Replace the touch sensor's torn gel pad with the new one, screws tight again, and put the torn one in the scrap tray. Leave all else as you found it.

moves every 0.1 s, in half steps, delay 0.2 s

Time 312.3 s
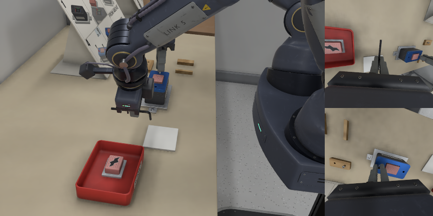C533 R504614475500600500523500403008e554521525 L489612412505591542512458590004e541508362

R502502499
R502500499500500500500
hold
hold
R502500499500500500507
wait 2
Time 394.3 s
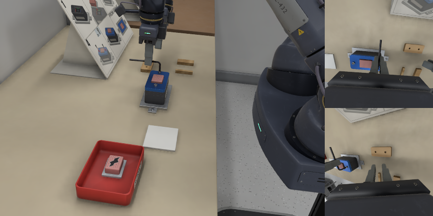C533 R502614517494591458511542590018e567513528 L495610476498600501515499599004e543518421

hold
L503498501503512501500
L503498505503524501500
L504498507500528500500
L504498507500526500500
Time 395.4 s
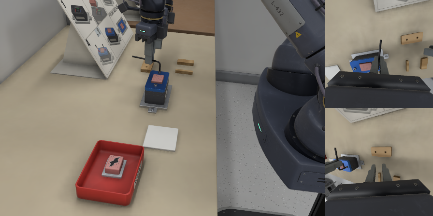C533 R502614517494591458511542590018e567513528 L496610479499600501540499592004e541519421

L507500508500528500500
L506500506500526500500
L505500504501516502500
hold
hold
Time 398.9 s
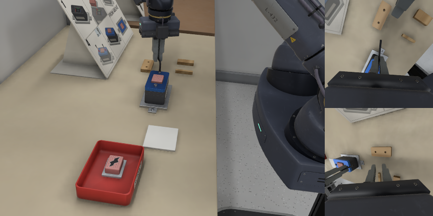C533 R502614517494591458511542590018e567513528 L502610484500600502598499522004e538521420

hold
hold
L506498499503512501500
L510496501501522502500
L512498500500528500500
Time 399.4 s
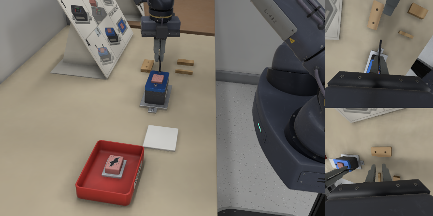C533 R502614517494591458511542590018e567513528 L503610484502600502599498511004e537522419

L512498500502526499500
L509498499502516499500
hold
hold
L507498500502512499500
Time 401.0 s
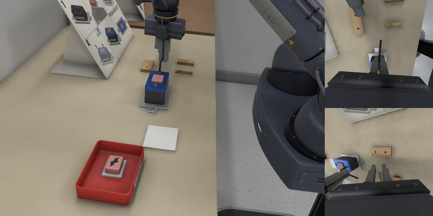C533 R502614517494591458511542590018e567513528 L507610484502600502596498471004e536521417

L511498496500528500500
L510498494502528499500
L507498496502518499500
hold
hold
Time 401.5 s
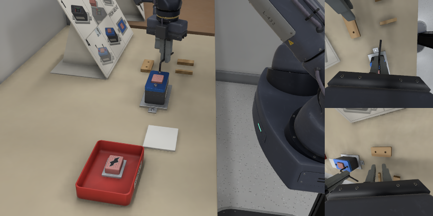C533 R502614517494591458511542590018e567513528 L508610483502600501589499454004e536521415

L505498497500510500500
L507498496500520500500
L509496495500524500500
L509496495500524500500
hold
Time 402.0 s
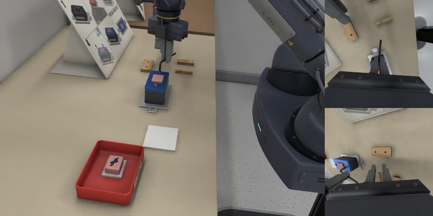C533 R502614517495591458511542590018e567513528 L509610483502600501584498446004e535521415

L504496500500506500500
L504496500
hold
L504496500500502500500
L505496497500510500500
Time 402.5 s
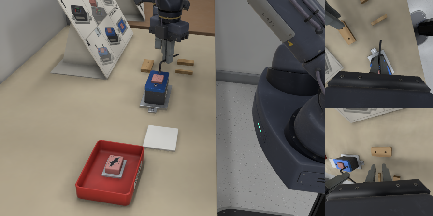C533 R502614517495591458511542590018e567513528 L510610482503600501578498437004e535521414

L509496495500520500500
L509496495500524500500
L509496495500524500500
L507496496500516500500
hold
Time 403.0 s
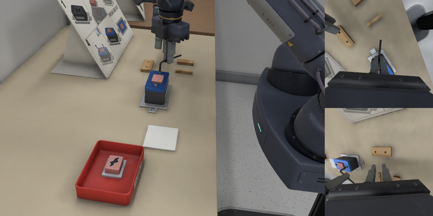C533 R502614517494591458511542590018e567513528 L510610481503600500569498428004e534521413

hold
L505496497500512500500
L506496494500520500500
L508498493500524500500
L508498493500524500500
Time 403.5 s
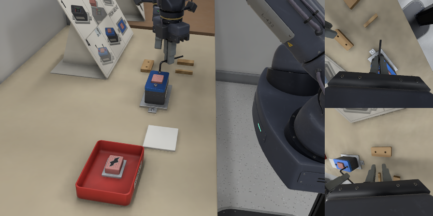C533 R502614517495591458511542590018e567513528 L511610481503600500562499422004e534521412

L507498496500518500500
hold
hold
L506498494500516500500
L508498490500526500500
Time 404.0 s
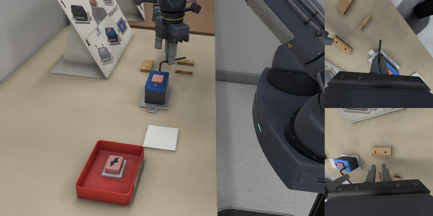C533 R502614517495591458511542590018e567513528 L512610480503600500552499415004e533521411

L508498493500522500500
hold
hold
L506498494500516500500
L507498491500528500500
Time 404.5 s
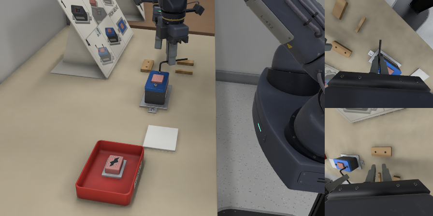C533 R502614517495591458511542590018e567513528 L512610479503600500542499409004e533521410

L507498491500522500500
hold
hold
L504498500498498501500
L504498502498492501500
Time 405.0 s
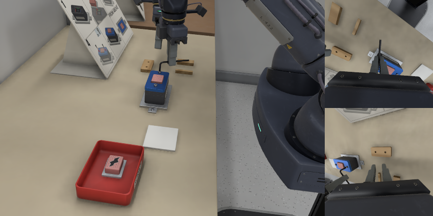C533 R502614517495591458511542590018e567513528 L512610478503600500531499405004e532521408

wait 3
L504496500
L504494500
hold
L504492500
hold
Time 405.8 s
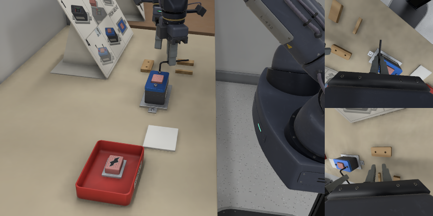C533 R502614517495591458511542590018e567513528 L512610478503600499534498406004e532521409

hold
L504492502500496500500
L504492502500492500500
L504492502500492500500
hold
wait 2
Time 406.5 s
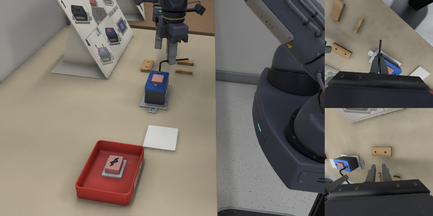C533 R502614517494591458511542590018e567513528 L512609479503600499538498407004e533521410

hold
hold
L500500496
hold
hold
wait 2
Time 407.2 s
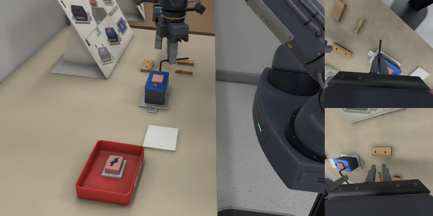C533 R502614517494591458511542590018e567513528 L512609479503600499538498408004e533521410

L502496496
L502492496
L502488499
L502488499501498502500
L499490503501484502500
L497494506503470501500
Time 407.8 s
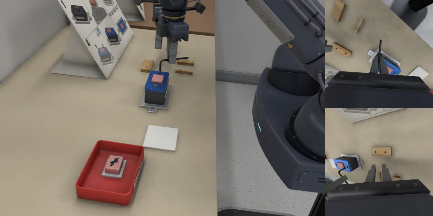C533 R502614517494591458511542590018e567513528 L512608478503600499538498408004e533520409

L495496508502462499500
L494496506500462500500
L495496503501462502500
L495496503501462502500
L491496501501460502500
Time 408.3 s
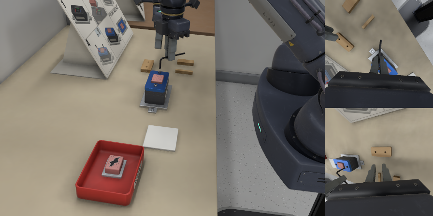C533 R502614517494591458511542590018e567513528 L511607480503600501560499420004e534519411

L491496501503462501500
L490494499503462501500
L492494498500460500500
L491496496500460500500
L491498496501462502500
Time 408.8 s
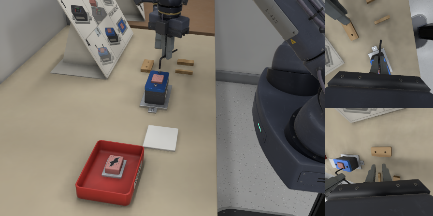C533 R502614517495591458511542590018e567513528 L508606481501600503584501446004e536518412

L487496494501462502500
L489496493501462502500
L489496493503460501500
L489496490502462499500
L488496488500462500500
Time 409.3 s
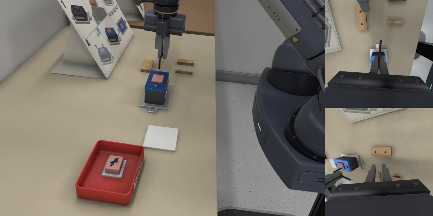C533 R502614517495591458511542590018e567513528 L505606480499600503598501480004e538517413

L490496487501462502500
L489496486501462502500
L489496486502462499500
L488498484500460500500
L490498483501462502500
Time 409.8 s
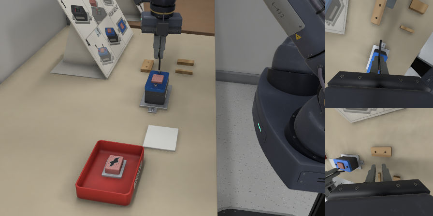C533 R502614517494591458511542590018e567513528 L502605478498600504599502515004e540515413

L492496482501462502500
L490494483500462500500
L489496481500460500500
L491498480503462501500
L491498477503462501500
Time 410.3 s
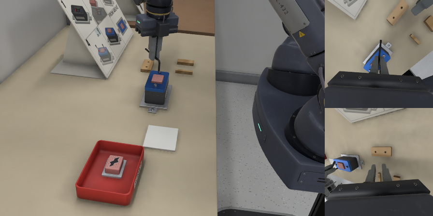C533 R502614517494591458511542590018e567513528 L498604474496600503587502549004e541513413

L492498479500464500500
L495498487500478500500
L499498494
hold
L503498498500500500500
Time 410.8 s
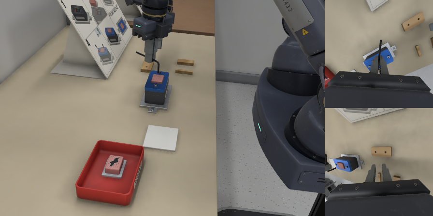C533 R502614517494591458511542590018e567513528 L496604470495600503567501574004e543512412

L501498497500498500500
L497498490500484500500
L494498482500470500500
L494498478501462502500
L493500476501460502500
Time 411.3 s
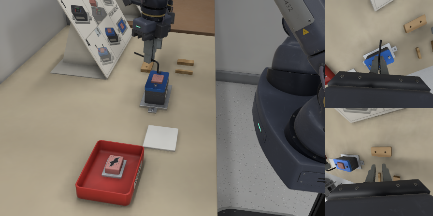C533 R502614517494591458511542590018e567513528 L495604468495600502561501579004e543512412

L495500475500462500500
L496500474502460499500
L496498474500460500500
L497496476500462500500
L500498477500462500500
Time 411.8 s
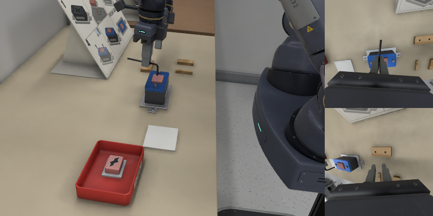C533 R502614517495591458511542590018e567513528 L493605462494600501529501596004e545510411

L500500477501462502500
L502500476501462502500
L502500476500462500500
L500500477500462500500
L501500478502462499500
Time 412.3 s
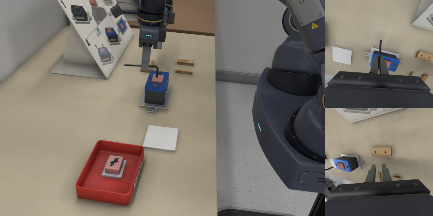C533 R502614517495591458511542590018e567513528 L493605457494600499494501600004e547508411

L504500479501462502500
L504502479500460500500
L505502481500462500500
L505502481500462500500
L509500483500462500500
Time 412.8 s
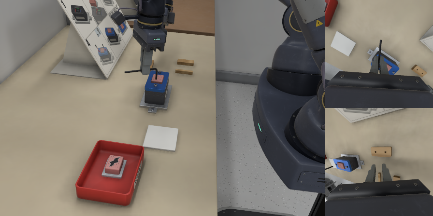C533 R502614517494591458511542590018e567513528 L493605451495600497459500591004e550506412

L509500483500462500500
L510500485502460499500
L510502485501462502500
L510502485501462502500
L511500487500462500500
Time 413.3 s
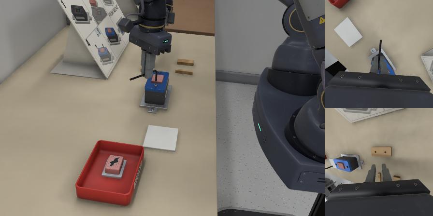C533 R502614517495591458511542590018e567513528 L495606448496600496429500571004e552505413

L512500488500462500500
L511502491500460500500
L512502493502460499500
L512502493500462500500
L512504493500462500500
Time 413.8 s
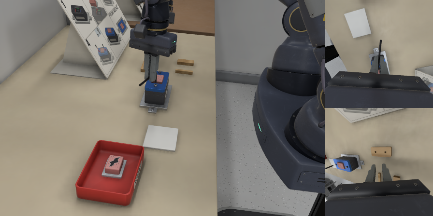C533 R502614517494591458511542590018e567513528 L497607445497600495409500541004e555504415

L513502495500462500500
L514502496500462500500
L512500497500464500500
L508500498500478500500
hold
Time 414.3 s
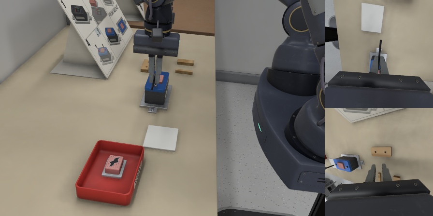C533 R502614517495591458511542590018e567513528 L500608444499600494400500507004e558504418

hold
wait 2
L503498498
L504498500
hold
hold
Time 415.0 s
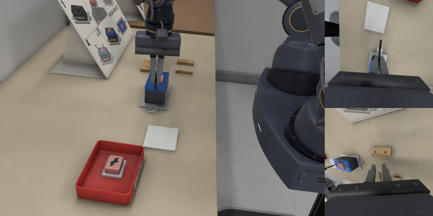C533 R502614517495591458511542590018e567513528 L501608444500600494400500501004e559505419

hold
L502500499
L500502500503500501500
L501502502
L500502500501502502500
hold
L502500499
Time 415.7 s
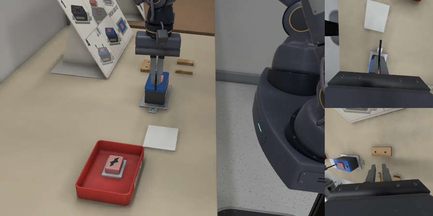C533 R502614517494591458511542590018e567513528 L501608445500600495400500501004e559505419

hold
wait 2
L502500496500502500500
L502502496500504500500
L501502497500504500500
L500502500502504499500
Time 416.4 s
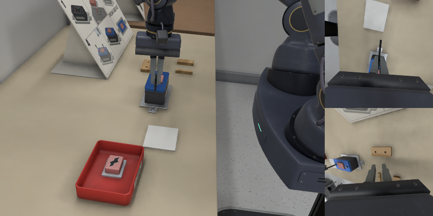C533 R502614517494591458511542590018e567513528 L501609445499600495400499502004e559505419

L500504500500506500500
hold
L501506502500504500500
hold
L503500501503502501500
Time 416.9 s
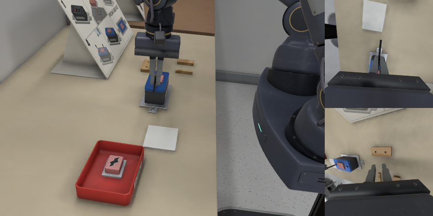C533 R502614517494591458511542590018e567514528 L500609445499600495400499506004e558505419

hold
L503500501
L501500502500502500500
L498500501500516500500
L494500501502530499500
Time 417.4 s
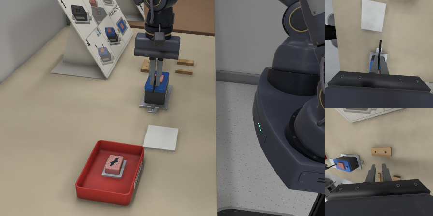C533 R502614517495591458511542590018e567514528 L500610445499600495400499508004e558505419

L490500503502536499500
L491500505502538499500
L491500505501538502500
L491500505501540502500
L492500507503540501500
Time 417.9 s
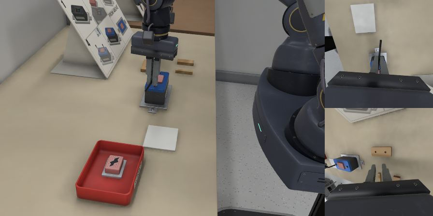C533 R502614517494591458511542590018e567513528 L498610445498600495405500531004e555505417

L493502509502540499500
L493502509502538499500
L493502509502538499500
L494502510501538502500
L496500509501536502500
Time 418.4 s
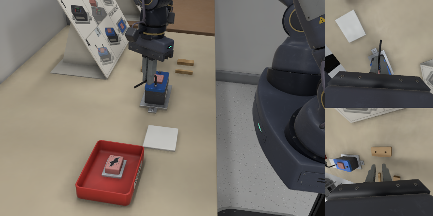C533 R502614517494591458511542590018e567513528 L495610447497600496422500562004e552506414

L499502505503524501500
L502502503502508499500
hold
hold
L502500503501516502500
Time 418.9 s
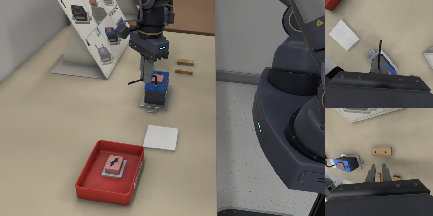C533 R502614517494591458511542590018e567513528 L494610448496600498439499579004e550507412

L498500508502532499500
L499500510502538499500
L499500510502538499500
L500500512501538502500
L500500512500538500500
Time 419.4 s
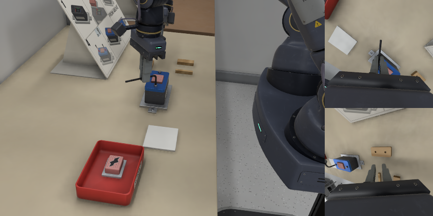C533 R502614517495591458511542590018e567513528 L493610450496600498454500589004e548507411

L501500513502538499500
L501500513502538499500
L503500512502540499500
L503500512502538499500
L504500511502536499500
